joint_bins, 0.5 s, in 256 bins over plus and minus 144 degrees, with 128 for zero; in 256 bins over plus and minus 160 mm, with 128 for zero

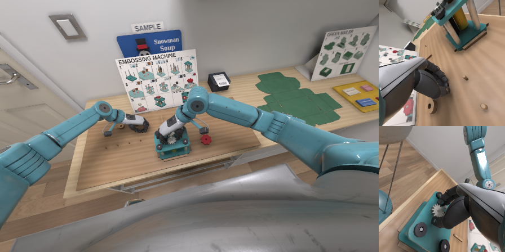R joints 46 26 -61 109 65 -70 -24, 361 -3 139, 0 2 -100, 1 100 2, 37, tips 15 21 124, 25 72 125, 6 72 125. L joints 60 28 -77 56 104 -53 -73, 515 150 23, 0 0 -100, -12 99 0, 11, tips 15 -34 124, 23 -59 125, 6 -59 125. Torso joints 380. Base. Camera 112 -17 622, 52 -13 -85, -24 -97 0

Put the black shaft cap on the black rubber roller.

130 129 130 131 130 125 131 131 128 126 128 128 131 128 129 130 128 135 133 124 143 125 126 143 0 128 131 130 128 127 129 128 127 129 127 128 128 128
